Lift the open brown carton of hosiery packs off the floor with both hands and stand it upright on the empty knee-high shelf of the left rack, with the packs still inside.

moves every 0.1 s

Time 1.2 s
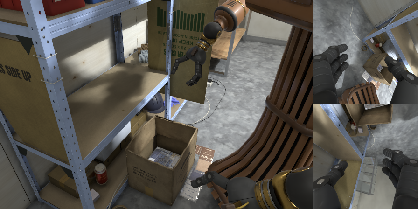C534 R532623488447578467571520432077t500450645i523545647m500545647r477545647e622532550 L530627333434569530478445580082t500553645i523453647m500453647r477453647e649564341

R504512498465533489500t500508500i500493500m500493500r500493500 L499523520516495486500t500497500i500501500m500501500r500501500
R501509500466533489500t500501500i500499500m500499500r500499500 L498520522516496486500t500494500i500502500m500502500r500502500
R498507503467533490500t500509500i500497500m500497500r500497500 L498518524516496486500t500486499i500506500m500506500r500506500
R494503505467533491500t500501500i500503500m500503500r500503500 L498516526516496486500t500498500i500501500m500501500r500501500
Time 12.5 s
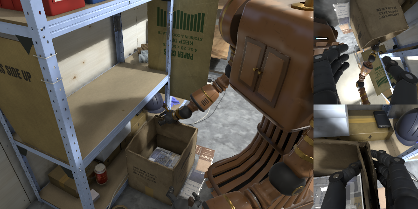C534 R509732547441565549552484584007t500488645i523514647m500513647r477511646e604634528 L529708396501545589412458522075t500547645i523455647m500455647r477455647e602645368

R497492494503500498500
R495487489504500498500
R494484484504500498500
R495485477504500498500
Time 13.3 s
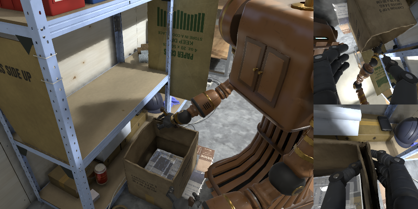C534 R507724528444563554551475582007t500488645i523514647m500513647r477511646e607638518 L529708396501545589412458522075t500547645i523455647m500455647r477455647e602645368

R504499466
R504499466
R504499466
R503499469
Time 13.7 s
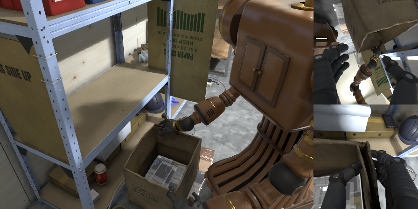C534 R509724516444563554551475582007t500488645i523514647m500513647r477511646e610641506 L529708396501545589412458522075t500547645i523455647m500455647r477455647e602645368

R503498474500500500500
R503498480
R502499485
R501499490
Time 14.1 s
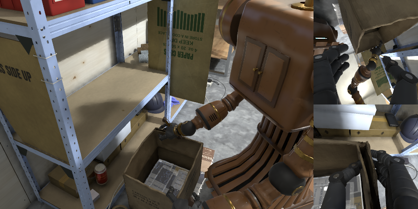C534 R510724506444563554551475582007t500488645i523514647m500513647r477511646e612642498 L529708396501545589412458522075t500547645i523455647m500455647r477455647e602645368

R501499493
hold
hold
hold
L501505506
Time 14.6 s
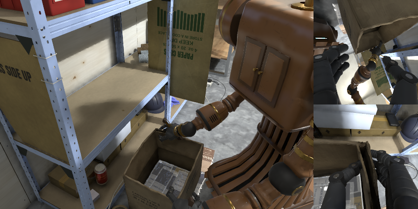C534 R510724505444563554551475582007t500488645i523514647m500513647r477511646e612642497 L529708396501545589412458522075t500547645i523455647m500455647r477455647e602645368

L502512512500499499500
L503519519
L504525523499499498500
L503528525499499498500
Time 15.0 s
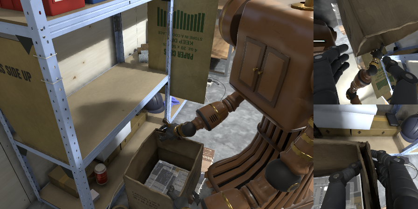C534 R510724505444563554551475582007t500488645i523514647m500513647r477511646e612642497 L530716404501545589411460521075t500547645i523455647m500455647r477455647e599644371

L502528523500499498500
L501524519500499499500
L501519514499499499500
L501514510499499499500
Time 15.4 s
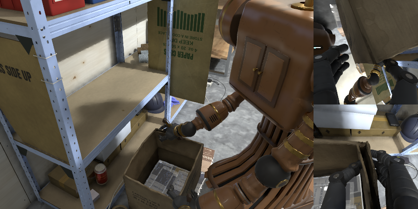C534 R510724505444563554551475582007t500488645i523514647m500513647r477511646e612642497 L531727413501545590410462520075t500547645i523455647m500455647r477455647e591641372

L500510507
L500507504
L500504502
hold
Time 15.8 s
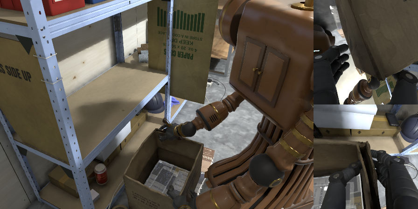C534 R510724505444563554551475582007t500488645i523514647m500513647r477511646e612642497 L531730415501545589409462520075t500547645i523455647m500455647r477455647e586639371

R500499499 L500500501
hold
hold
Lt500496500i500504500m500504500r500504500
Li500505500m500505500r500505500
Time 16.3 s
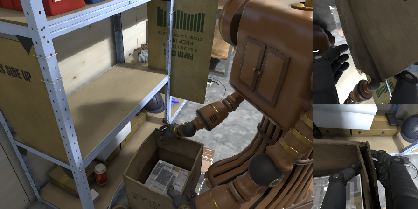C534 R510724505444563554551475582007t500488645i523514647m500513647r477511646e612643497 L531730415501545589409462520074t500547645i523455647m500455647r477455647e586639371

Lt500496500
Lt500496500i500505500m500505500r500505500
Lt500496500i500505500m500505500r500505500
Lt500496500i500505500m500505500r500505500
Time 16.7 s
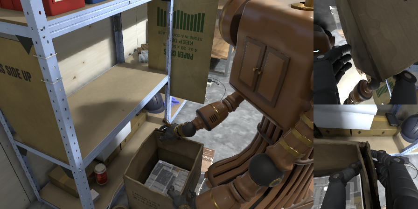C534 R510724505444563554551475582007t500488645i523514647m500513647r477511646e612643497 L531730415501545589409462520065t500543645i523460647m500461647r477461647e586639371

Lt500495500i500505500m500505500r500505500
Lt500495500i500505500m500505500r500505500
Lt500495500i500505500m500505500r500505500
Lt500495500i500505500m500505500r500506500
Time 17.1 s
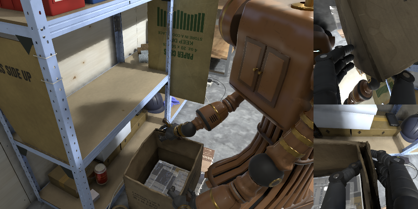C534 R510724505444563554551475582007t500488645i523514647m500513647r477511646e612643497 L531730415501545589409462520053t500537645i523467647m500467647r477467647e586639371

Lt500495500i500506500m500506500r500506500
Lt500494500i500506500m500506500r500506500
Lt500494500i500506500m500506500r500506500
Lt500494500i500506500m500506500r500506500
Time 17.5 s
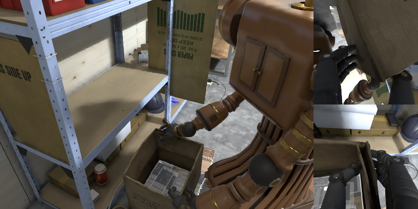C534 R510724505444563554551475582007t500488645i523514647m500513647r477511646e612643497 L531730415501545589409462520040t500531645i523474647m500474647r477474647e586639371

Lt500494500i500506500m500506500r500506500
Lt500494500i500501500m500506500r500506500
Lt500494499i500500499m500506499r500506499
Lt500494499m500506499r500506499
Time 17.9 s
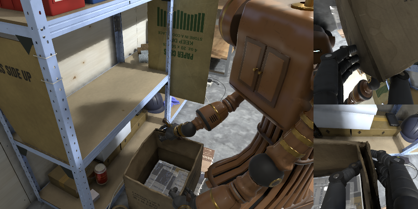C534 R510724505444563554551475582007t500488645i523514647m500513647r477511646e612643497 L531730415501545589409463520027t500525645i523475647m500480647r477481647e586639371

Lt500494500m500501500r500506500
Lt500495500
Lt500495500r500504500
Lt500495500r500505500
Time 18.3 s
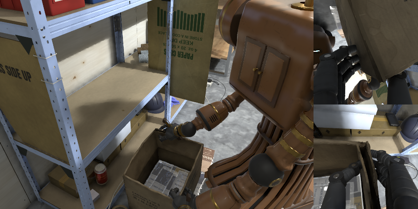C534 R510724505444563554551475582007t500488645i523514647m500513647r477511646e612643497 L531730415501545589409462520021t500519645i523475647m500481647r477486647e586639371

Lt500495500r500501500
Lt500495500
Lt500495500r500500499
Lt500495500
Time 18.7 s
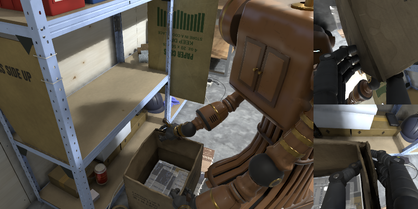C534 R510724505444563554551475582007t500488645i523514647m500513647r477511646e612643497 L531730415501545589410462520015t500513645i523475647m500480647r477486647e586639371

Lt500495500
Lt500496498i500503500m500504499r500504499
Lt500489494i500508498m500509497r500509497
Lt500482489i500512496m500513495r500513495
Lt500480489i500512496m500513495r500513495
Li500511497
hold
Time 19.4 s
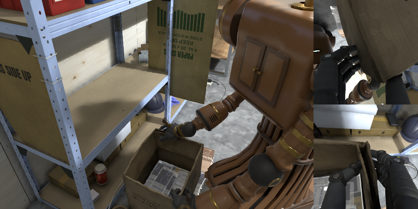C534 R510724505444563554551475582007t500488645i523514647m500513647r477511646e612643497 L531730415501545589409463520011t500511644i523477646m500482646r477487646e586639371

L500499500500499500500
hold
R500499500 L500499500500500500500
hold
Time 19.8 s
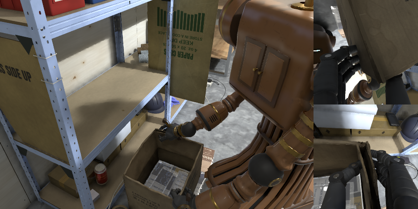C534 R510724505444563554551475582007t500488645i523514647m500513647r477511646e612643497 L531730415502546589409464521011t500511644i523477646m500482646r477487646e586639371

hold
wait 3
R501496500 L500497500e501498500
R501489500e501490500 L500490500e501491500
R500481500e501483500 L500481500e504484501
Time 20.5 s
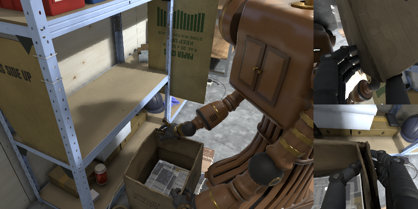C534 R510722505444563554551475582007t500488645i523514647m500513647r477511646e612641497 L531729415502546589409464521011t500511644i523477646m500482646r477487646e586638371

R500475500e501479500 L500475499e508483503
R501472499e503478501 L500472499e513485504
R501474499e503479500 L500474499e510484503
R501480500e500480500 L500480500e499479499
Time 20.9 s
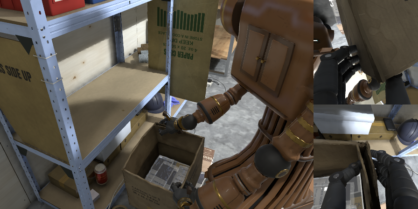C534 R510711505444563554551475582007t500488645i523514647m500513647r477511646e613631497 L531718415502546589409464521011t500511644i523477646m500482646r477487646e589630373

R500489500e497484499 L499489500e489478495
R500496500
L499499499500499501500
hold
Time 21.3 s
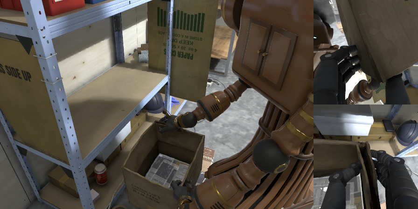C534 R510709505444563554551475582007t500488645i523514647m500513647r477511646e612628497 L531716415502546589409464520011t500511644i523477646m500482646r477487646e586624371

hold
hold
R501497500 L500497500e499499499
R501492500e501494500 L500493500e501494500
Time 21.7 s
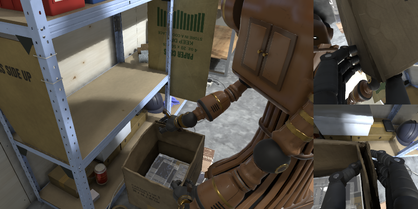C534 R510709505444563554551475582007t500488645i523514647m500513647r477511646e612627497 L531715415502546589409464521011t500511644i523477646m500482646r477487646e586624371

R500487500e501488500 L500487499e502490500
R500481499e500483500 L500482500e502484500
R500476499e501479500 L500477499e505482502
R501472500e503478501 L500472500e511484504
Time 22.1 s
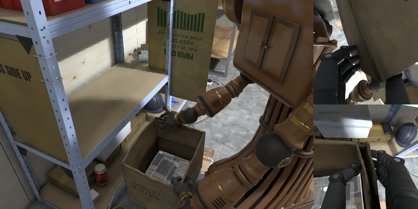C534 R510701505444563554551475582007t500488645i523514647m500513647r477511646e612620497 L531708415502546589409463521011t500511644i523477646m500482646r477487646e587618372

R501472500e503478501 L500472500e512484505
R501475500e502479501 L500475500e506482502
R501478500e501479500 L500478500e502480500
R500478500e500479500 L500478499501499501500e501480500
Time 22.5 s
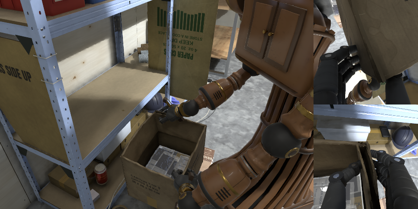C534 R510692505444563554551475582007t500488645i523514647m500513647r477511646e613611497 L531698415502546589409464521011t500511644i523477646m500482646r477487646e589609373

R500478500e500479500 L500477499e502480500
R501477499e501479500 L500477499e502480501
R501477500e501479500 L500478500e502480501
R501479500e500480500 L500480500e499479500
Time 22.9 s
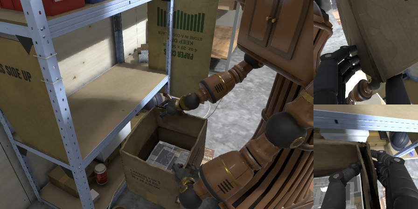C534 R510681505444563554551475582007t500488645i523514647m500513647r477511646e613601497 L531688415501545589409463520011t500511644i523477646m500482646r477487646e590600373

R501479500e500479500 L500478500e501480500
R500477499e501479500 L499476499e503480501
R500477499e501479500 L500477500e502480501
R501479500e500479500 L500479500e499479500
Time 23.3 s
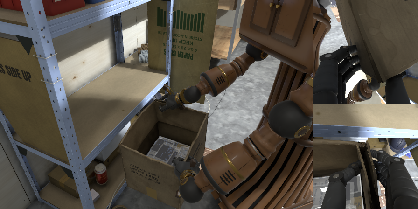C534 R510672505444563554551475582007t500488645i523514647m500513647r477511646e613592497 L531679415502545589409463520011t500511644i523477646m500482646r477487646e589591373

R501478500e501479500 L500478500e501479500
R501479500e500479499 L500479499e499479499
R501483500e498480499 L501483500e492476496
R501488499e498486499 L500489499e492481496
